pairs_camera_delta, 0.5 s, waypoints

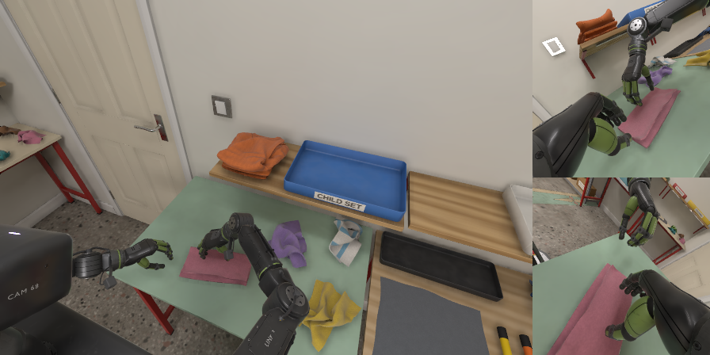R -185 291 949, 0 75 67, -99 -9 10, 71, tips 15 3 125, 21 91 126, 4 88 126, -12 91 122, -28 91 109. L -350 289 895, 46 57 68, -62 76 -22, 22, tips 16 -28 124, 21 -66 125, 4 -65 125, -13 -66 122, -28 -68 109. Base. Camera 923, 0 -75 -67

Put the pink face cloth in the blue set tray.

R: position x=-1 y=+24 z=+27 rotation rx=+0.1 ry=+0.1 rz=+0.0 grip=+5 thumb thumb_x=+0 thumb_y=-2 thumb_z=+0 index index_x=+0 index_y=+1 index_z=+0 middle middle_x=+0 middle_y=+4 middle_z=+0 ring ring_x=+0 ring_y=+1 ring_z=+0 little little_x=+0 little_y=+3 little_z=-1 | L: position x=+0 y=+0 z=+0 grip=-1 thumb thumb_x=+0 thumb_y=+1 thumb_z=+0 index index_x=+0 index_y=-1 index_z=+0 middle middle_x=+0 middle_y=+0 middle_z=+0 ring ring_x=+0 ring_y=+0 ring_z=+0 little little_x=+0 little_y=+1 little_z=+0 | base forward=+0 left=+0 turn_left=+0.0
